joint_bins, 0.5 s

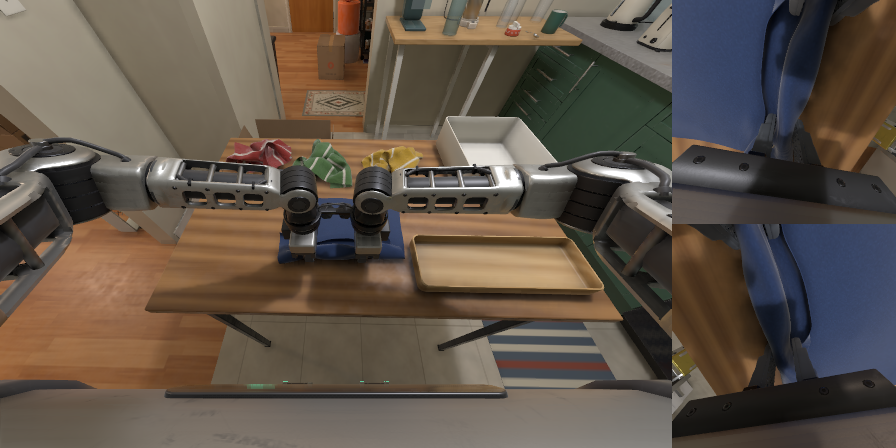R joints 69 26 -96 105 68 -81 -8, 370 -62 865, 0 -1 -100, 100 -2 0, 23. L joints 73 26 -100 104 70 -77 -9, 371 63 865, 0 0 -100, -100 1 0, 24. Torso joints 475. Base. Head 0 54. Camera 113 0 1338, 58 0 -81, 0 -100 0

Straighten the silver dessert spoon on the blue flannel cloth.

128 128 128 128 128 128 128 65 128 128 128 128 128 128 128 65 128 128 128 128 128 128
